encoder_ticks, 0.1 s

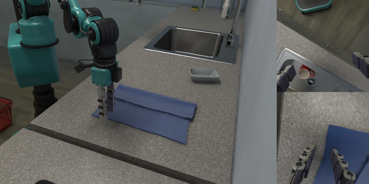R joints 74 43 134 0 90 -31, 187 -736 955, 0 0 -100, 68 73 0, 36. L joints -16 29 110 0 90 16, 589 20 1121, 0 0 -100, 0 100 0, 116. Torso joints 234. Camera 19 -1349 1405, 35 78 -52, 92 -39 3
2895,2536,3574,2048,3069,1693,36,1871,2377,3301,2048,3071,2225,116,234

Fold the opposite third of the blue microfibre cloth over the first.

2892,2570,3608,2048,3070,1679,32,1871,2376,3301,2048,3072,2225,116,234
